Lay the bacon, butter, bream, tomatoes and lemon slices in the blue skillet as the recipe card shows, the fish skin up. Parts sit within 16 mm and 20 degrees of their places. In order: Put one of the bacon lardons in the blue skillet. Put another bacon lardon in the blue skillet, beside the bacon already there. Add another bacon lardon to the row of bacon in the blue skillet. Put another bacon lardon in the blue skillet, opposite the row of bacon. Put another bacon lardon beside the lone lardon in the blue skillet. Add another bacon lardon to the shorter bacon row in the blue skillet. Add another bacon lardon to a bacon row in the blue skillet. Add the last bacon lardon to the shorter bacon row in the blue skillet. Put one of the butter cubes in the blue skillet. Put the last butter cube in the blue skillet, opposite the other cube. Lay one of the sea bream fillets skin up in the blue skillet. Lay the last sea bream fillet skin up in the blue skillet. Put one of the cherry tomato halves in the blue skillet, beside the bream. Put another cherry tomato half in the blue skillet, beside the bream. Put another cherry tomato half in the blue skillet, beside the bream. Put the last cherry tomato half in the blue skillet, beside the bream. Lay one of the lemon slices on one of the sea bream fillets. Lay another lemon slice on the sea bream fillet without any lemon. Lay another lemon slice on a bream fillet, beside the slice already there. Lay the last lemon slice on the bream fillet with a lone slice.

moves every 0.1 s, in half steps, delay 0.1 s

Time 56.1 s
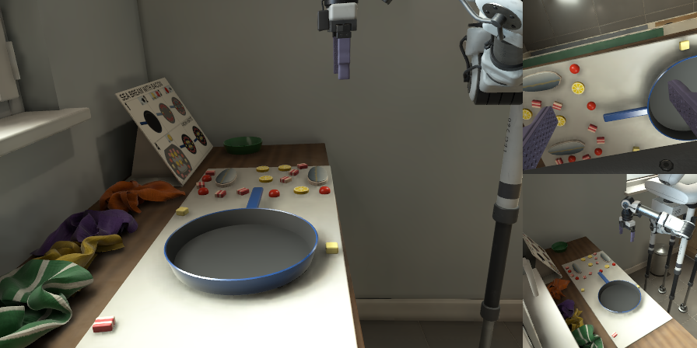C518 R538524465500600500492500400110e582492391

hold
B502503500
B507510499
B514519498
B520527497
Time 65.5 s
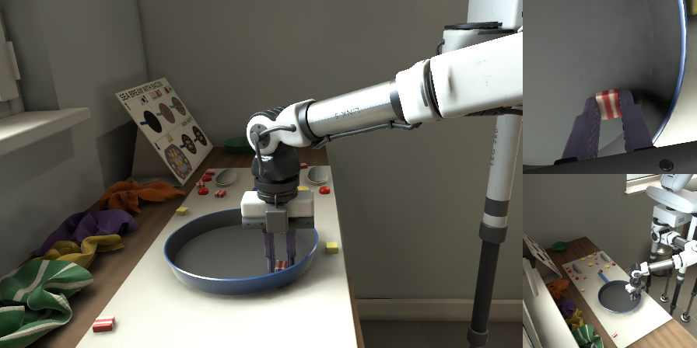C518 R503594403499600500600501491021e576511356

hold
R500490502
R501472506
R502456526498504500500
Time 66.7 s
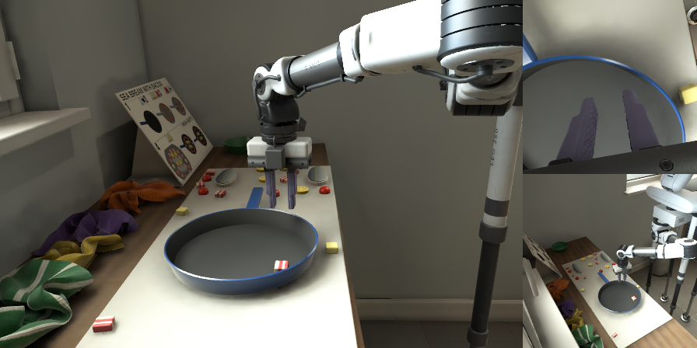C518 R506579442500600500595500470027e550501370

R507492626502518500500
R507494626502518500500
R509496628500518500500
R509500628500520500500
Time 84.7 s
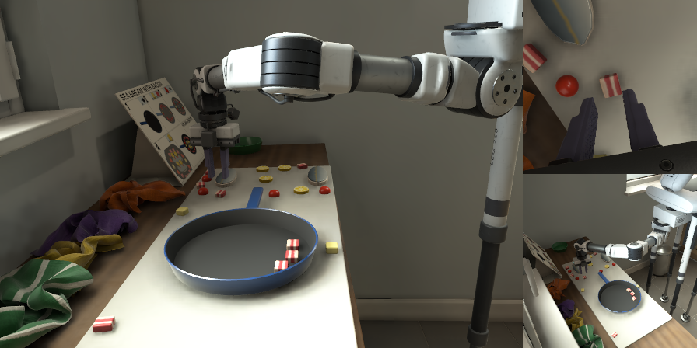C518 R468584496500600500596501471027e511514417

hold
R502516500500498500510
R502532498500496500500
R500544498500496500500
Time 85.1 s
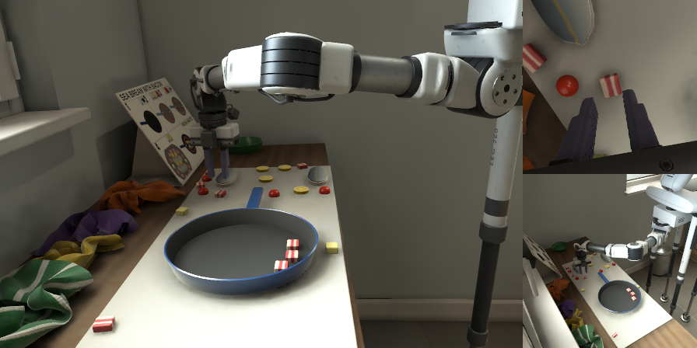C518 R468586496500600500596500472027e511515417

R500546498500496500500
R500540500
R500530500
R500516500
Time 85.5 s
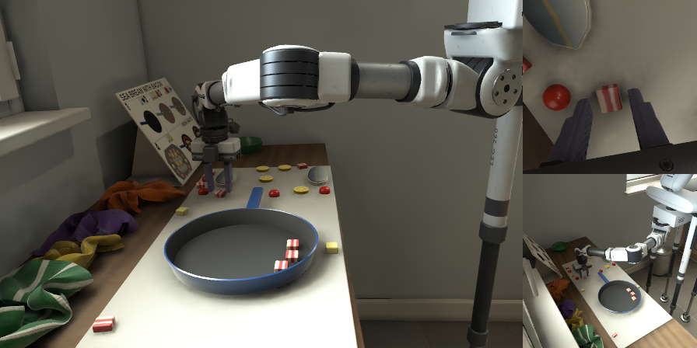C518 R468594496500600500597500474037e510519417

hold
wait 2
R500500500500500500482
hold
hold
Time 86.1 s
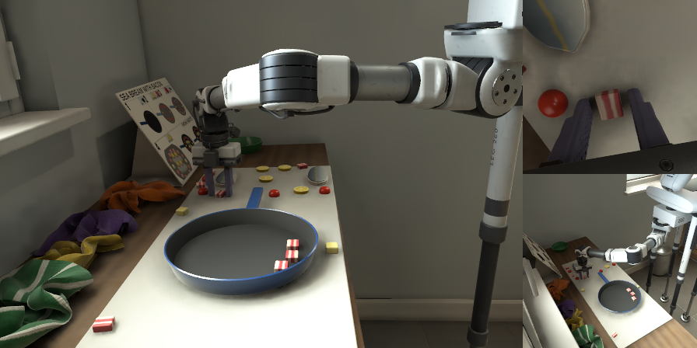C518 R468596496500600500597500474037e510519417

hold
hold
hold
R500488498
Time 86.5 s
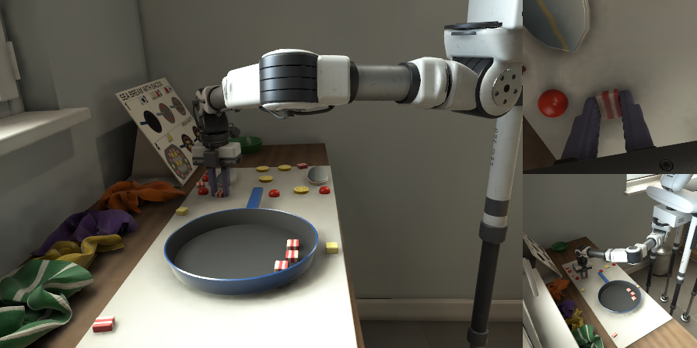C518 R468596496500600500597500474021e510519417

R499468492
R498450472500498500500
R495442440500494500500
R494446406500492500500
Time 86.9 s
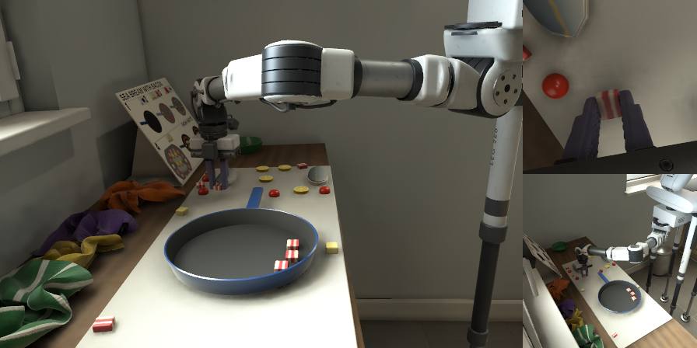C518 R468587490500600500597500475021e512515412

R494458382500492500500
R495472370500494500500
R492480366500492500500
R492486364500492498500
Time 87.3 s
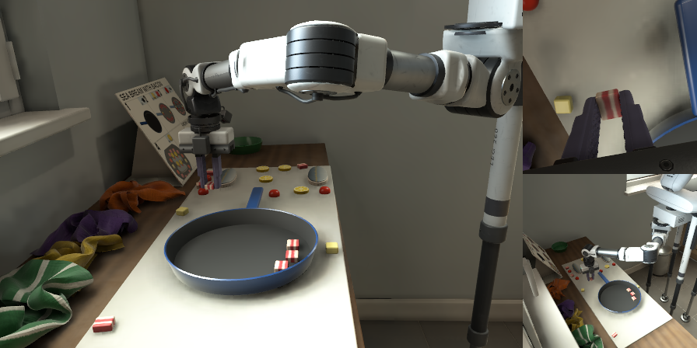C518 R467580464499600500598501481021e523510393

R492492364500492498500
R490498364498492500500
R490504366498492500500
R491510374500492500500
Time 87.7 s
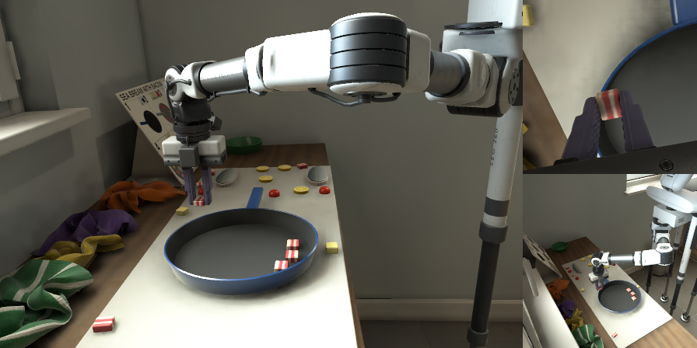C518 R465579436499600500599501486021e534510379

R492516388500494500500
R492520412500496500500
R495522442498496500500
R497518468
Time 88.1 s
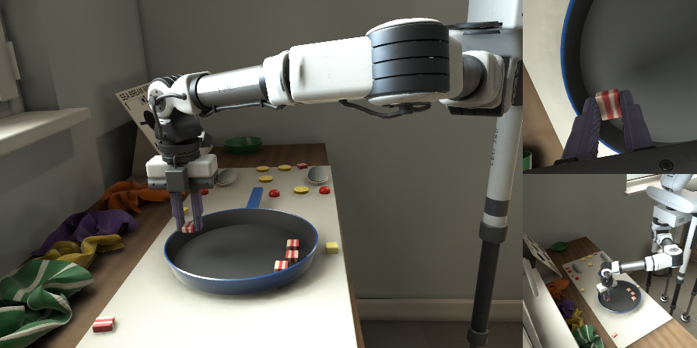C518 R463583417499600500600501490021e541513372

R499510488
hold
hold
R500500500
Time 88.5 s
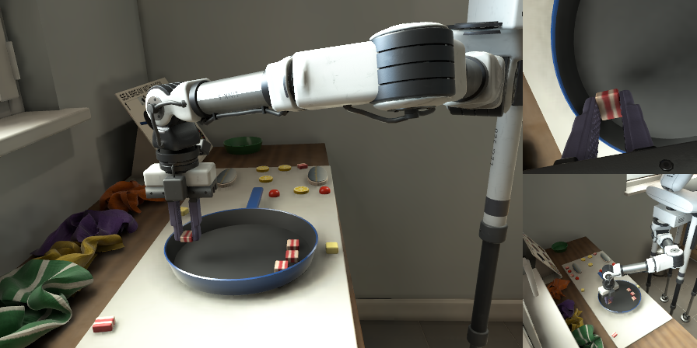C518 R463584416499600500600501490021e542513372

R500512500
R500532500
R500546502
R498548500
R498534500
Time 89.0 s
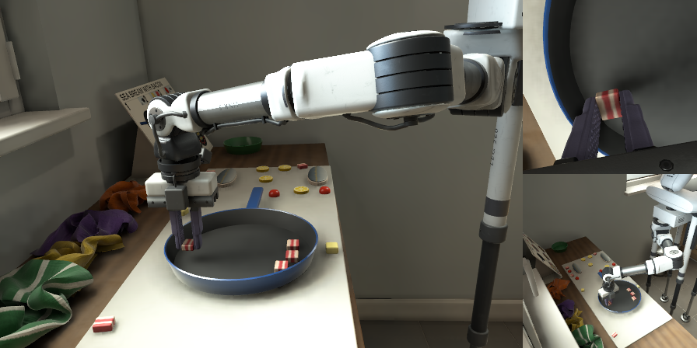C518 R463591416499600500600501490021e541517372

R500516500
hold
hold
hold
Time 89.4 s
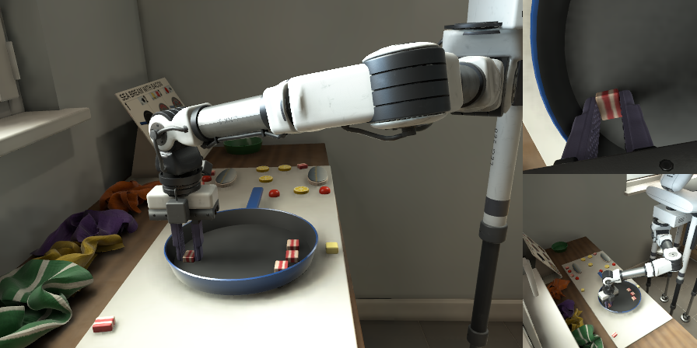C518 R463594416499600500600501490021e540518372

R500500500500500500506
hold
hold
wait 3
R500490502
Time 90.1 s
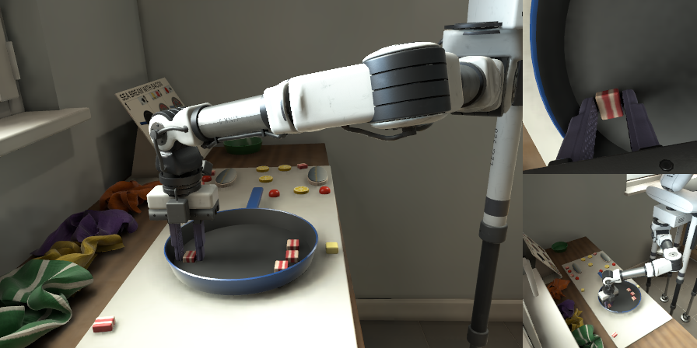C518 R463594416499600500600501490027e540518372

R501470506
R498454524500498500500
R495450555500494500500
R491454585500492498500
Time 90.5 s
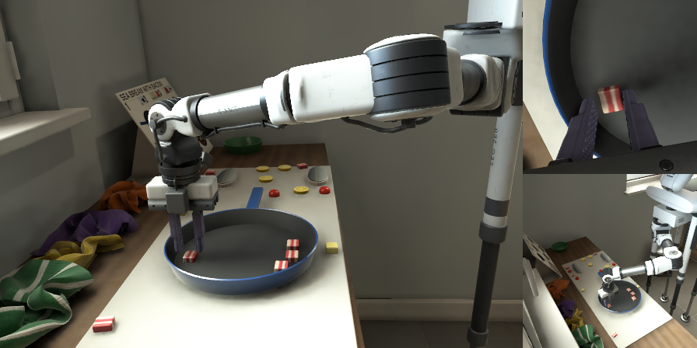C518 R463588419499600500600501492027e539514374

R487462608500492498500
R486472618502490500500
R487480624500490502500
R489486625500490500500
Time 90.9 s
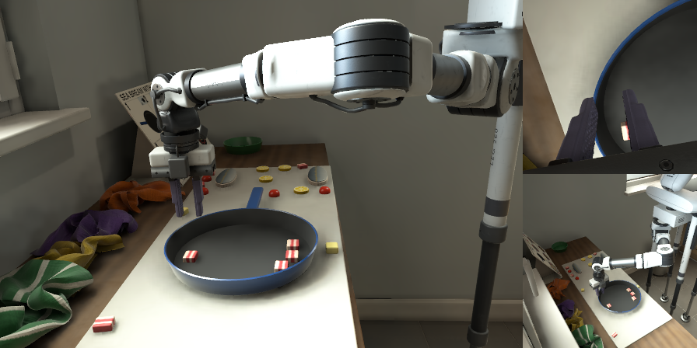C518 R460581441500600500600500498027e528511386

R489490627500490500500
R487494626500490500500
R487494626500492500500
R487498626502492500500
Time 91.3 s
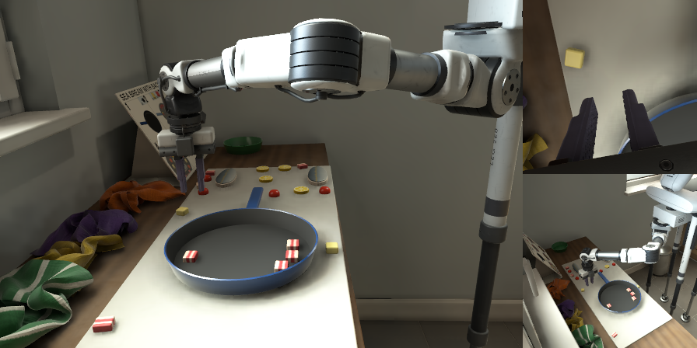C518 R458578468500600499600500505027e517510404

R485500624502490502500
R485504624500490502500
R487506624500490500500
R488510615500492500500
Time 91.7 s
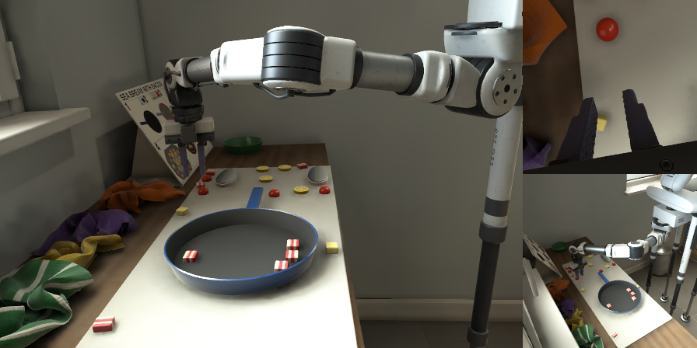C518 R455579493500600500599500512027e509513425

R491516599500492502500
R493520575500494502500
R494522549502496502500
R496518526
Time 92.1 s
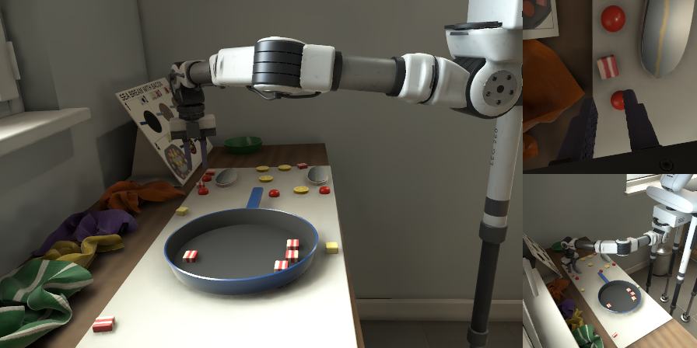C518 R453582512500600499598500517027e507516441

R499510510500498500500
hold
hold
hold
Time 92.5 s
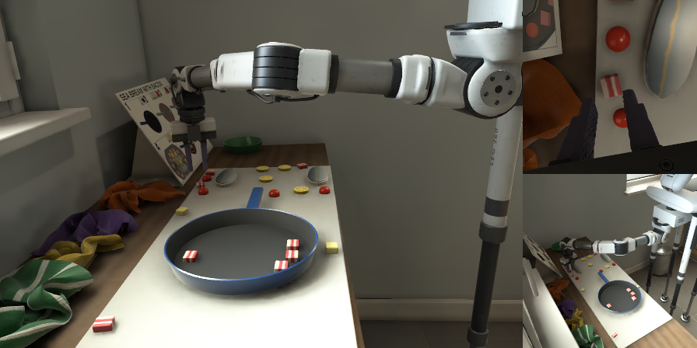C518 R453584515500600500598500519027e507517443

R502514500500500500510
R502530500
R502544498
R502544498500498502500
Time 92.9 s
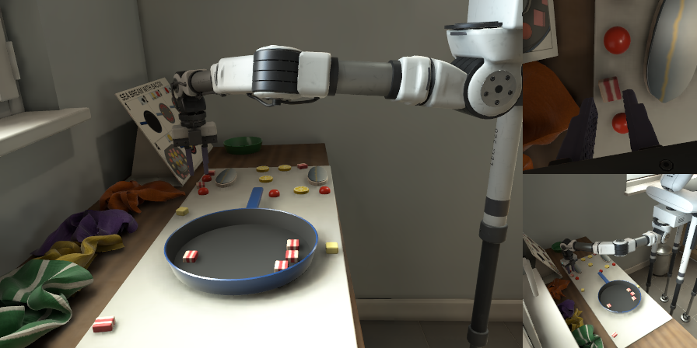C518 R453589514500600500598500518027e506520442

R502538500
R500528500
R500516500
hold
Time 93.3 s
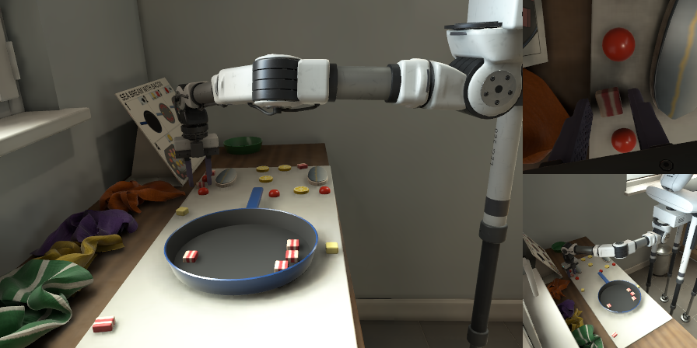C518 R453595514499600500598501519037e506523442

hold
hold
R500500500500500500482
hold
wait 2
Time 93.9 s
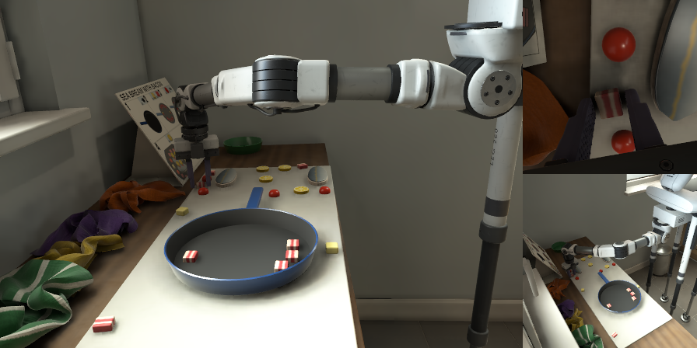C518 R453595514499600500598501519022e506523442

hold
hold
R502490498
R501470494
R504454476500502500500
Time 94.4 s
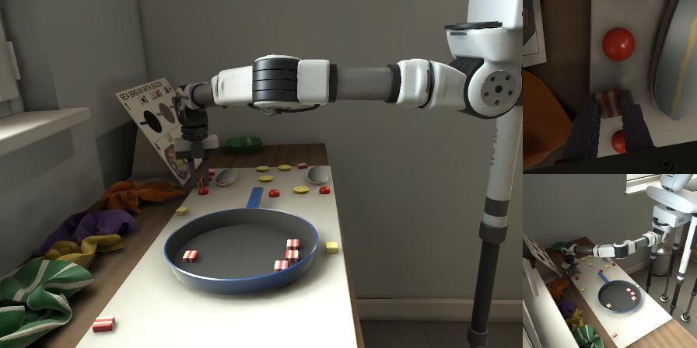C518 R454594514499600500598501519021e506521441

R505446445500506498500
R508450411500510498500
R510458389500510500500
R515468376500512500500
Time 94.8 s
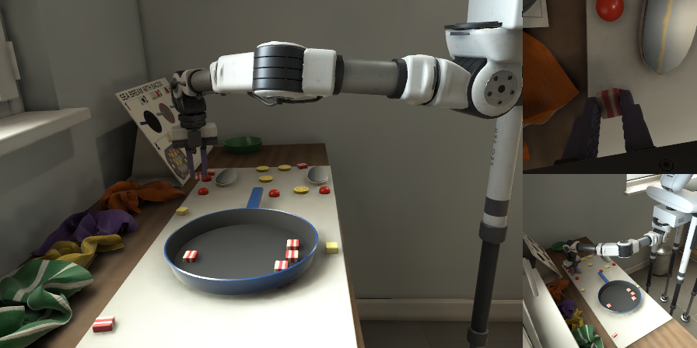C518 R455584501500600500599500514021e509514425

R515476372500512500500
R517486370500512498500
R517490370500512498500
R517494370500512498500
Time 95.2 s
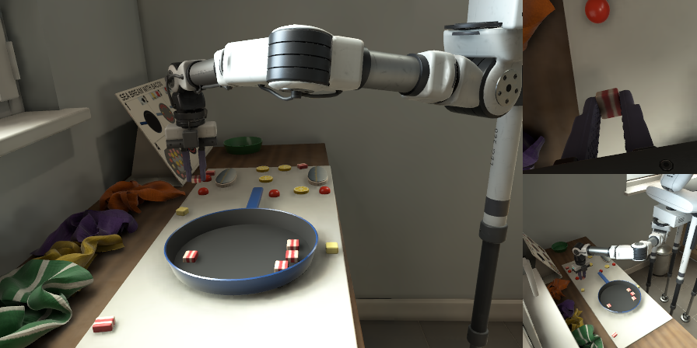C518 R458579475499600500600501506021e517510403

R515498370500512498500
R515502372500510500500
R515504372500510500500
R516510382500510500500
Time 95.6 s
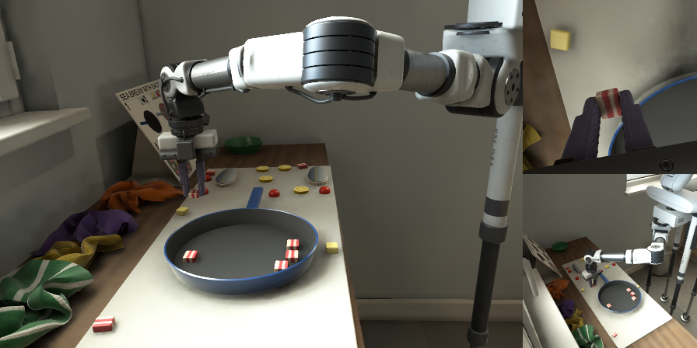C518 R461579448499600500600501498021e529510384

R513516396500510498500
R511522423498508498500
R505524447498506500500
R504518472
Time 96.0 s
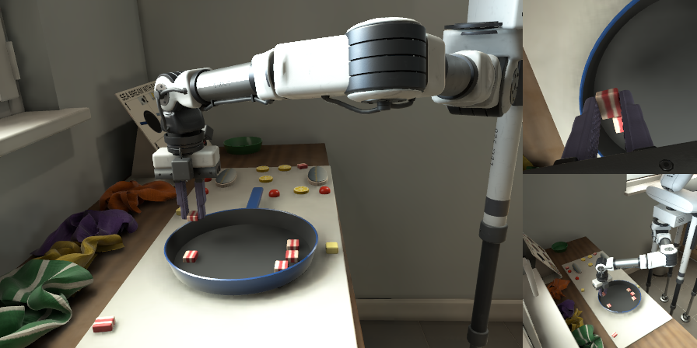C518 R464582428500600500600500491021e537512376

R501510488
hold
hold
hold
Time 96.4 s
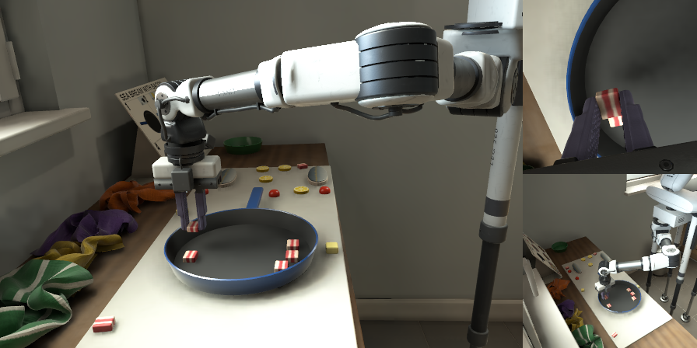C518 R464584426499600500600501491021e538513375

R500522500
R500544500
R500550500
R500542498
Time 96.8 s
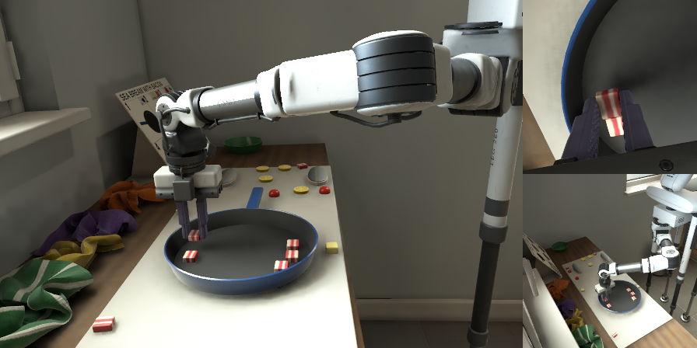C518 R464591426500600500600500491021e537516375

R500524500
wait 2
R500502500
R500502500500500500506
hold
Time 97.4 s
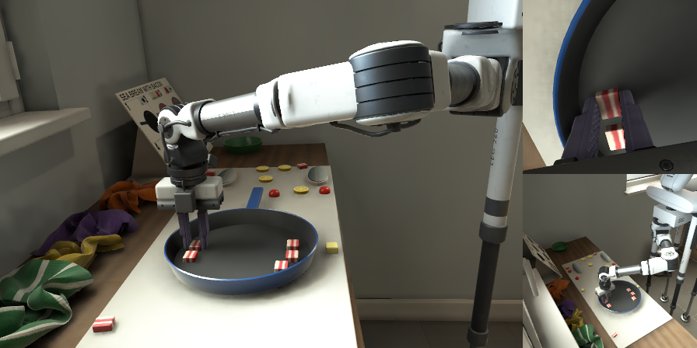C518 R464594426499600500600501491021e537518375

hold
hold
R500496500
R500478500
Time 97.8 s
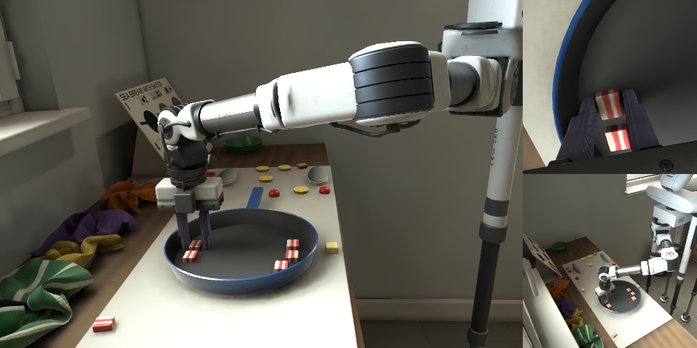C518 R464594426500600500600500491027e537518375

R499458506500498500500
R497444532500488500500
R494442565500476500500
R492454597500464500500
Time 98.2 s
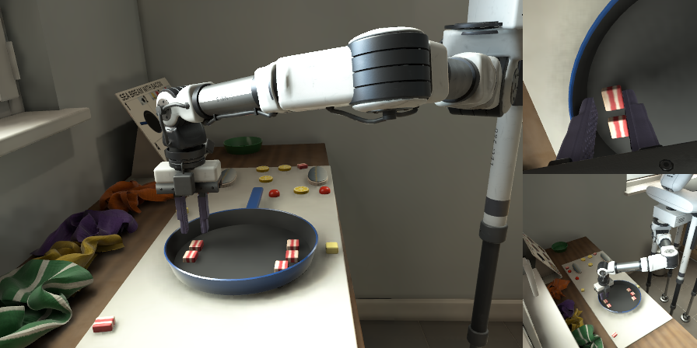C518 R464584432499600500600501499027e535512378

R492466617502458500500
R493478625500454500500
R493484627500454500500
R491488629500454500500
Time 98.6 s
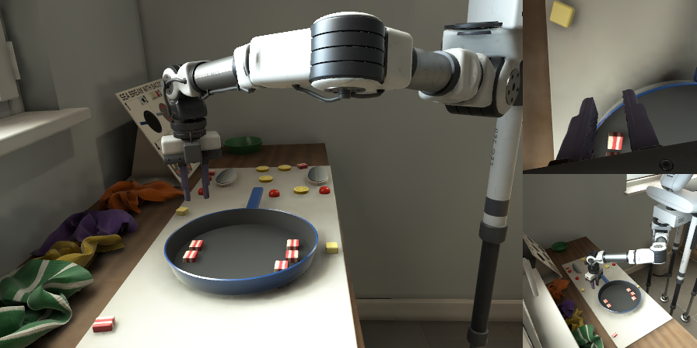C518 R462579457500600499595501530027e524508392

R491490629502454500500
R491492629502454500500
R491494629500454500500
R491498629500454500500
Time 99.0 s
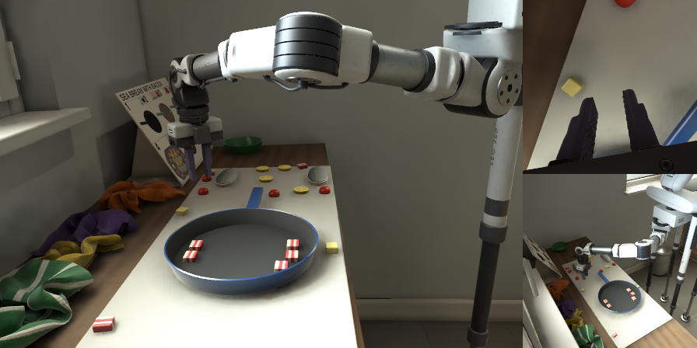C518 R460577484500600500580500560027e514507412

R491502629500454502500
R491504629500454502500
R493506629500456502500
R493510627500456500500
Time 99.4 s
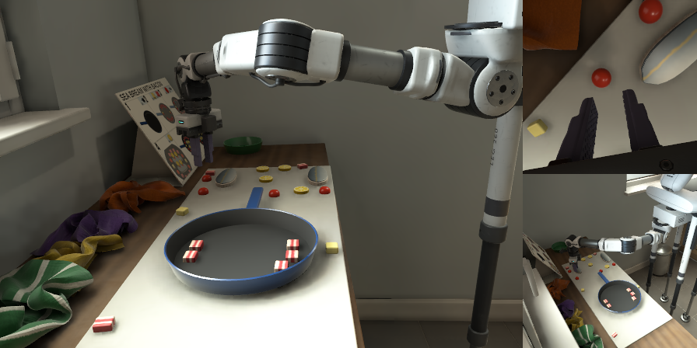C518 R458577511500600499557500582027e508509437

R493514625500456500500
R494518611502460502500
R494520593500466502500
R494520565500474502500
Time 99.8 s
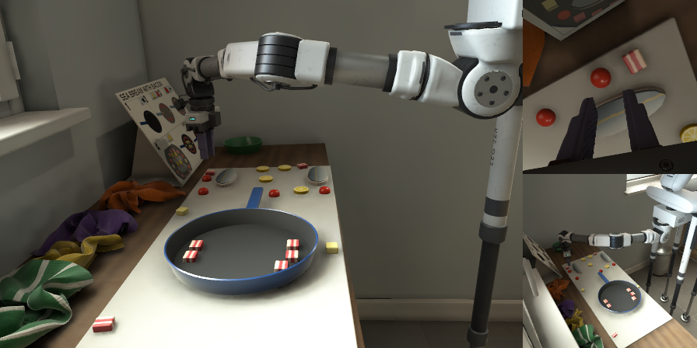C518 R457581534500600500531500595027e509515461

R498522542500482502500
R496514518
hold
hold
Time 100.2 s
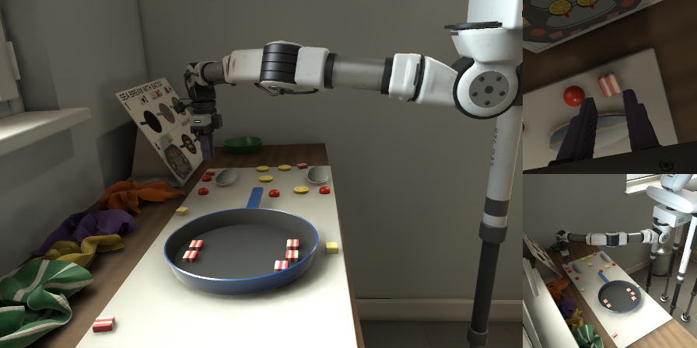C518 R457584540500600499523501597027e510518468

R500500498
R500502498500498500509
R500514500500490500500
R502530500500480500500
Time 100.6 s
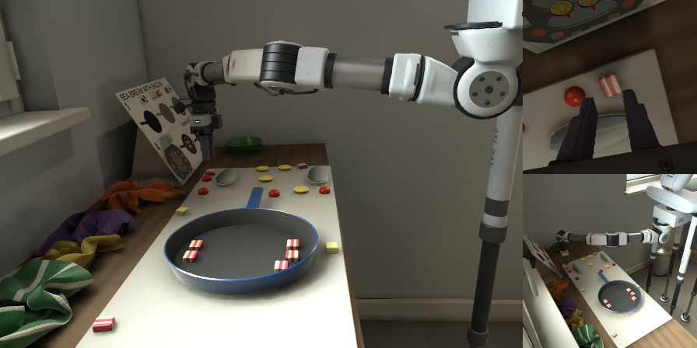C518 R457584540500600500520501598031e510518467

R502542500500476500500
R500546500500478500500
R500540500500486500500
R500530500
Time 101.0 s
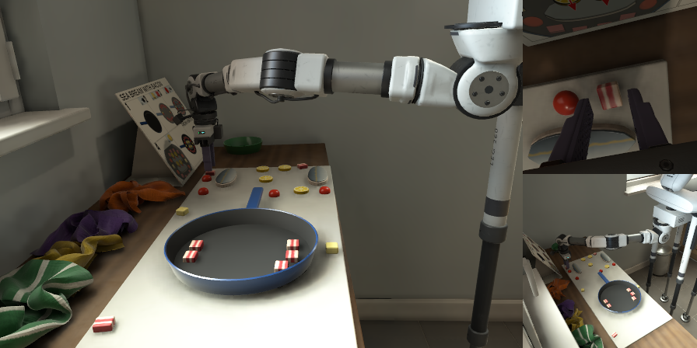C518 R457593540500600499506501600036e510522468

R500514500
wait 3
R500500500500500500482
hold
hold
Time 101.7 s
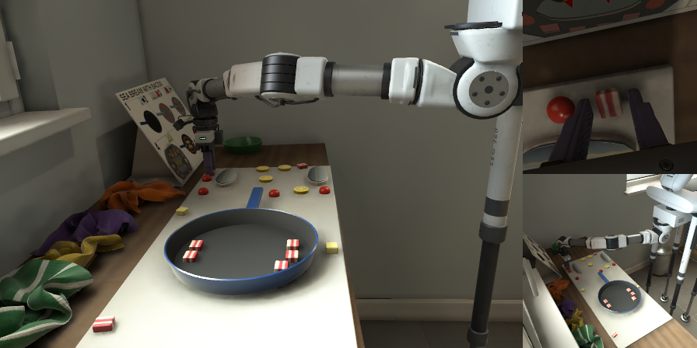C518 R457595540500600499505501600036e510523468

hold
hold
hold
R500490498
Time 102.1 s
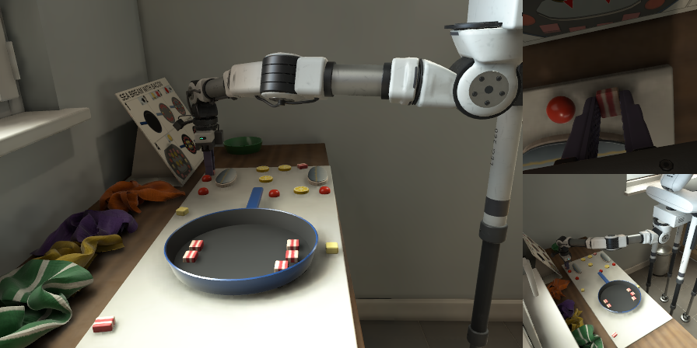C518 R457595540500600499505501600020e510523468

R501470492500498500500
R504454472502488500500
R505448441500472500500
R508454409500458500500
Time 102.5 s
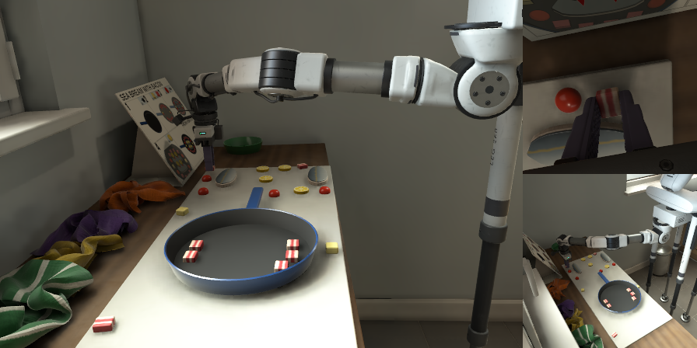C518 R458589536500600500500500600020e509517460

R512462387500450500500
R513470372500446498500
R512476366500446498500
R512482364500446498500
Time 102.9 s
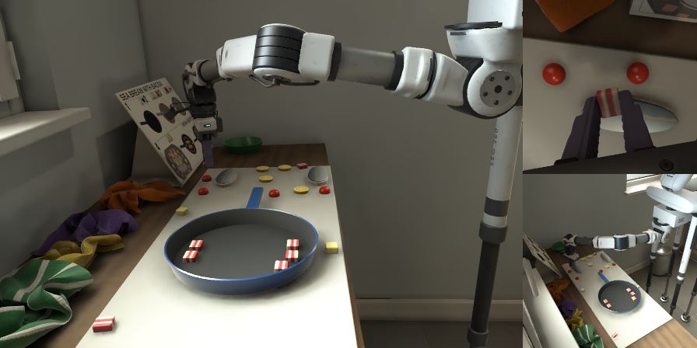C518 R460581513499600500465500594020e509507434

R514486364500446498500
R516490366500446498500
R517494368500446498500e541486390
R517498368500446498500e545496394
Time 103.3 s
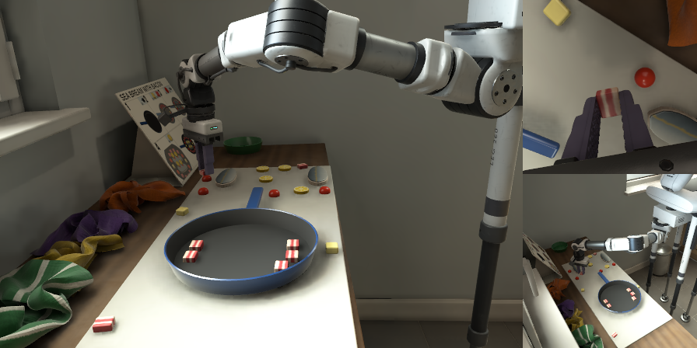C518 R463578485500600500432500574020e516500411

R516502366500446498500e551496399
R517506368498446500500e554510401
R517508370498446500500e556514409
R516514380500450498500
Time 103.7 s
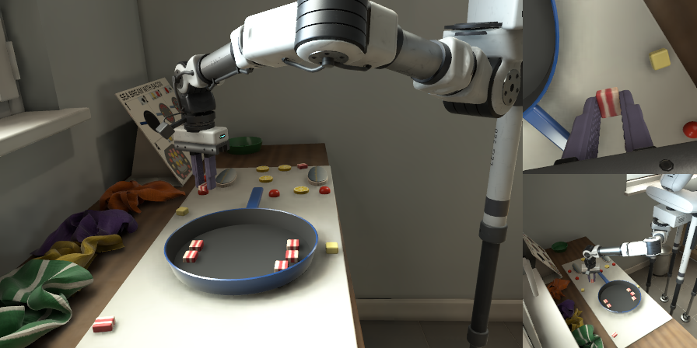C518 R466579458500600500409500542020e528502390

R513516394500456498500
R511518419500466500500
R505520443500476500500
R503518468500484500500
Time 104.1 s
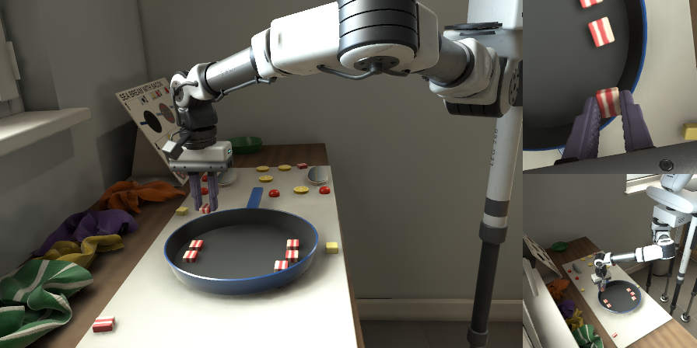C518 R469582438500600500401500514020e536502380

hold
hold
hold
R498500500
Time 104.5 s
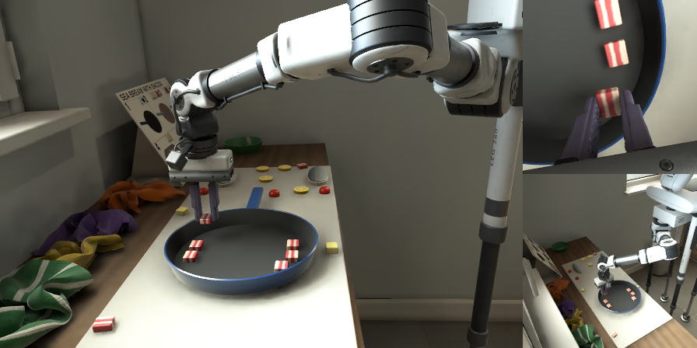C518 R469584435500600500400500509020e537502380

R498504500
R500522500
R500542500
R500548500
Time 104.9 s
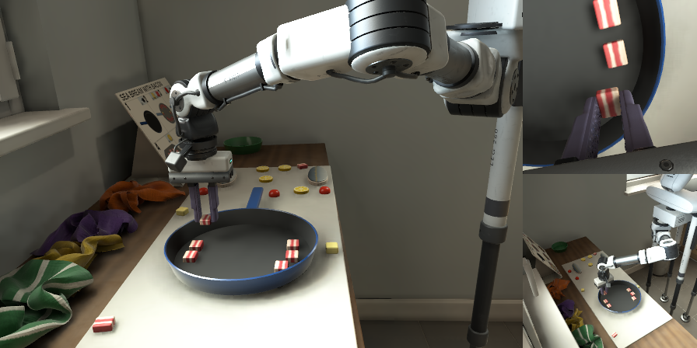C518 R469587435500600500400500509020e536504380

R502542500
R502524500
hold
R500502500
